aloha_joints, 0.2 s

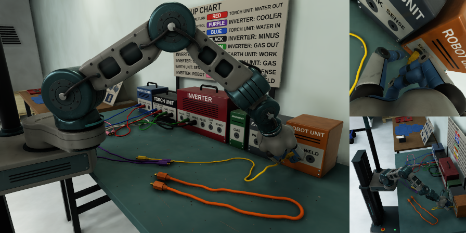R joints 65 -35 53 86 -26 7 60, 704 -309 57, 66 12 -74, 19 -98 1, 26, tips 0 -23 158, -13 0 128, 0 22 157, 23 0 97. Torso joints 593. Base. Camera 88 -726 391, 45 85 -28, 88 -47 -2
[1.126, -0.609, 0.918, 1.493, -0.449, 0.116, 1.055, 0.16, 0.000, -0.023, 0.158, -0.013, 0.000, 0.128, 0.000, 0.022, 0.157, 0.023, 0.000, 0.097, 0.593, 0.000, 0.000, 0.000]

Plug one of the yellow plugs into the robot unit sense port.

[1.130, -0.600, 0.929, 1.479, -0.468, 0.129, 1.049, 0.16, 0.000, -0.023, 0.158, -0.014, 0.000, 0.127, 0.000, 0.022, 0.157, 0.024, 0.000, 0.099, 0.593, 0.000, 0.000, 0.001]
